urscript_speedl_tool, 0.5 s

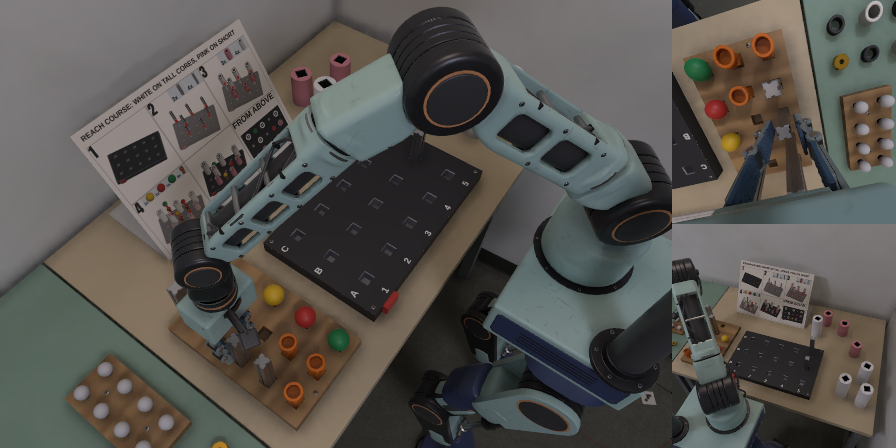R -165 832 334, 0 100 0, -58 0 -81, 36. Camera 929, 0 82 57, 100 0 0

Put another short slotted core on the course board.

speedl(in_tool([0.001, 0.000, 0.009, 0.00, 0.00, 0.00]), a=5)
rq_move(255)
